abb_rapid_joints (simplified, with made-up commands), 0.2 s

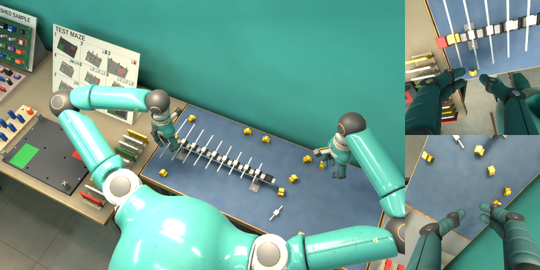R joints 134 92 -82 109 112 -98 9, 466 -297 168, 0 1 -100, 77 63 1, 24, tips 0 -21 146, 12 20 147, -12 20 147. L joints 136 96 -76 139 -60 94 -33, 334 235 146, 0 1 -100, -28 -96 -1, 24, tips 0 21 145, 12 -20 146, -12 -20 147. Torso joints 336. Base. Camera -244 -263 1262, 49 30 -82, 45 -89 -5
T_ROB_R: MoveAbsJ [134.1,91.8,-82.0,109.2,112.2,-98.2,8.9], v10, fine, tool0;
T_ROB_R: g_MoveTo 24.0;
T_ROB_R: Set_thumb [0.0,-20.8,145.7];
T_ROB_R: Set_index [11.5,20.1,146.9];
T_ROB_R: Set_middle [-11.5,20.4,146.6];
T_ROB_L: MoveAbsJ [136.1,96.1,-75.6,138.7,-59.7,93.6,-32.7], v10, fine, tool0;
T_ROB_L: g_MoveTo 24.5;
T_ROB_L: Set_thumb [0.0,21.3,145.5];
T_ROB_L: Set_index [11.5,-20.3,146.3];
T_ROB_L: Set_middle [-11.5,-20.4,146.6];
Set_torso [336.2];
Set_base [0.0,0.0,0.0];

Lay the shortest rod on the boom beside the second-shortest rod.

T_ROB_R: MoveAbsJ [133.2,94.9,-82.4,104.3,110.7,-100.0,13.8], v300, fine, tool0;
T_ROB_R: g_MoveTo 23.7;
T_ROB_R: Set_thumb [0.0,-20.7,145.6];
T_ROB_R: Set_index [11.5,20.2,146.8];
T_ROB_R: Set_middle [-11.5,20.5,146.6];
T_ROB_L: MoveAbsJ [137.6,84.0,-76.6,139.6,-60.6,88.7,-20.4], v300, fine, tool0;
T_ROB_L: g_MoveTo 24.6;
T_ROB_L: Set_thumb [0.0,20.6,145.4];
T_ROB_L: Set_index [11.5,-20.3,146.2];
T_ROB_L: Set_middle [-11.5,-20.4,146.5];
Set_base [-0.2,-0.2,0.0];
